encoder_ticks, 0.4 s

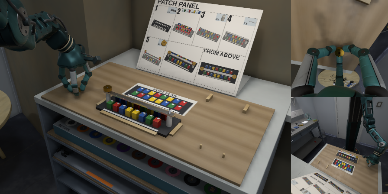R joints -10 32 48 -36 -59 -114, 592 31 24, 1 0 -100, -74 68 0, 22, tips 0 -20 152, 16 9 152, -17 10 152. Torso joints 827. Base. Camera -178 -289 464, 86 9 -51, 10 -99 0
1939,2417,2595,1635,1381,747,22,0,-20,152,16,9,152,-17,10,152,827,0,0,2048

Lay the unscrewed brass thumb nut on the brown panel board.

1939,2417,2595,1635,1381,747,30,0,-25,152,21,12,152,-22,12,152,827,0,0,2048
